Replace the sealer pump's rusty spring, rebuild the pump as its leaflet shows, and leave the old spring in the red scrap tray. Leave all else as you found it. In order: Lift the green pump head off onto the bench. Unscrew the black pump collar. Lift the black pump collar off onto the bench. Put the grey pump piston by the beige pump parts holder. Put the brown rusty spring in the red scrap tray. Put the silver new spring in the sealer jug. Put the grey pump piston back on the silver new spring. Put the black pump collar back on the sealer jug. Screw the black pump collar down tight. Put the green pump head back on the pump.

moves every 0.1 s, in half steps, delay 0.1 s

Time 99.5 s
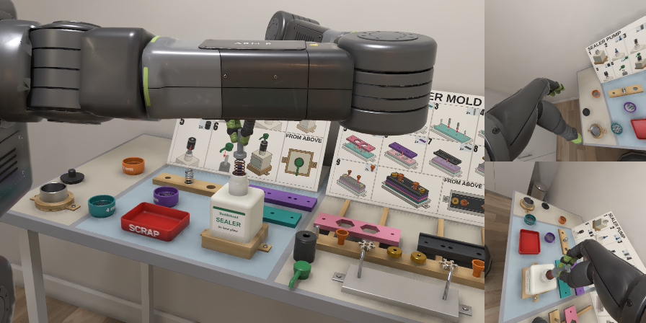C521 R503571469500600500444500583003t515537624i524555626m506556625r490542556l478541552e536524375 L421510505499600499498499400096t515512623i521394624m504394625r487393622l472396602e360509465

R497484499
R498484501
R498484501
R497486499
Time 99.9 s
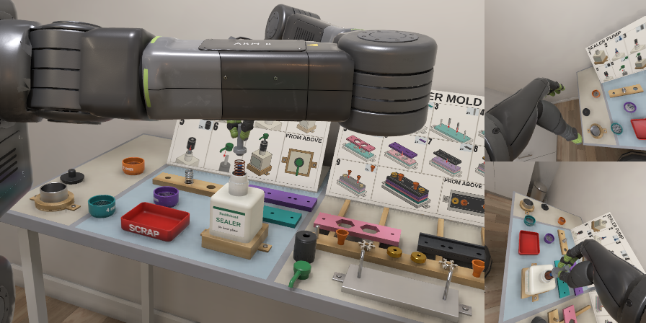C521 R503569469500600500444500583003t515537624i524555626m507556626r490543556l478542551e536524376 L421510505499600499498499400096t515512623i521394624m504394625r487393622l472396602e360509465

R497486499
R499486498
R499484498
R497486499
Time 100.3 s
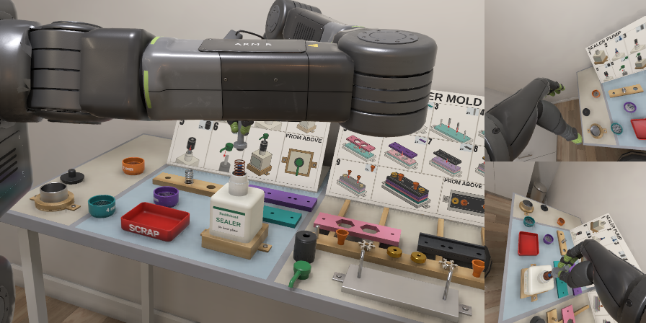C521 R503566469500600500444500583003t515537624i524555626m507556626r490543556l478542551e536524376 L421510505499600499498499400096t515512623i521394624m504394625r487393622l472396602e360509465

R497490499
hold
hold
R487498514
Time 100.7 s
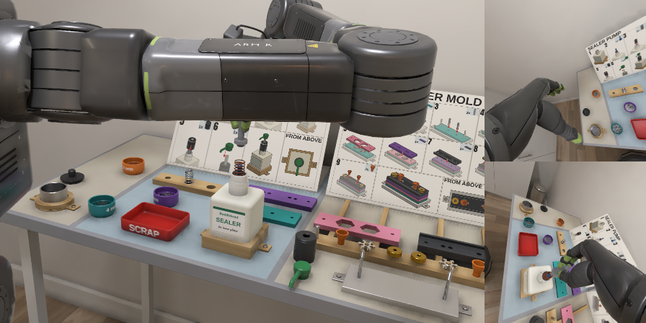C521 R503565469500600500444500583003t515537624i524555626m507556626r490543556l478542551e536524376 L421510505499600499498499400096t515512623i521394624m504394625r487393622l472396602e360509465

R476498531
R469500544
R469500548
R466502552
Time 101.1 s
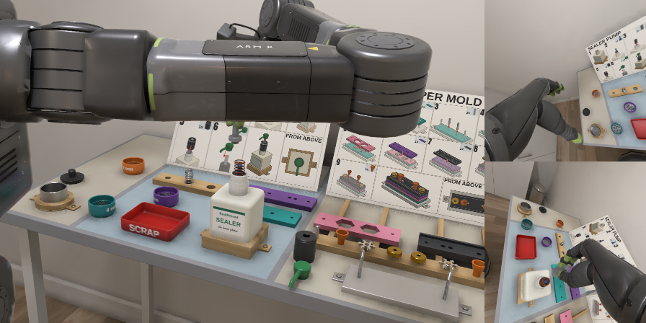C521 R499565476500600500444500583003t515537624i524555626m507556626r490543556l478542551e537527385 L421510505499600499498499400096t515512623i521394624m504394625r487393622l472396602e360509465

R464502553
R461506554
R459506555e491512568
R456512559
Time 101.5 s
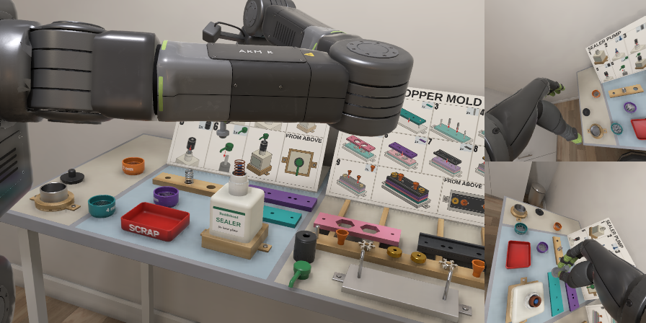C521 R492567487500600500444500583003t515537624i524555626m507556626r490543556l478542551e536530399 L421510505499600499498499400096t515512623i521394624m504394625r487393622l472396602e360509465

R456516562
R454526563
R455528564
R455532564
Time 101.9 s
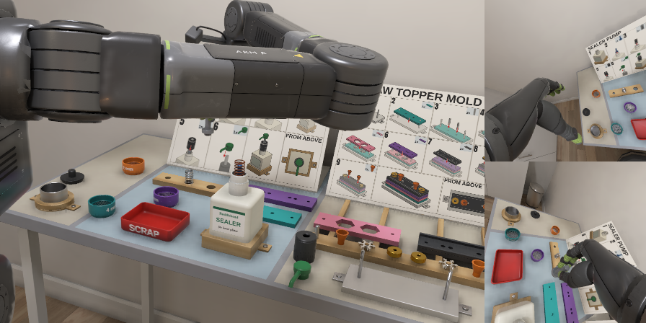C521 R483571500500600500444500583003t515537624i524555626m507556626r490543556l478542551e532534414 L421510506499600499498499400096t515512623i521394624m504394625r487393622l472396602e360509465

R452536564t500511496m499494497
R453540561t500512496i498494498m499493497
R455540560t500513495i498493497
R456540559e461516559
